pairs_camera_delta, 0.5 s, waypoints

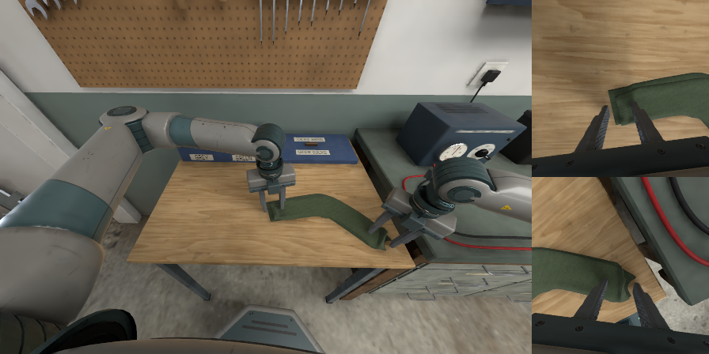R 350 175 528, -5 65 76, 75 53 -40, 52. L 24 98 595, 7 68 73, 98 -17 6, 46. Base. Head 6 46. Camera 529, 0 -69 -73

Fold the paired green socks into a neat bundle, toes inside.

R: position x=+0 y=+10 z=+6 rotation rx=+0.0 ry=+0.3 rz=+0.4 | L: position x=+2 y=+10 z=+9 rotation rx=+0.0 ry=+0.7 rz=+0.1 | base forward=+0 left=+0 turn_left=+0.0
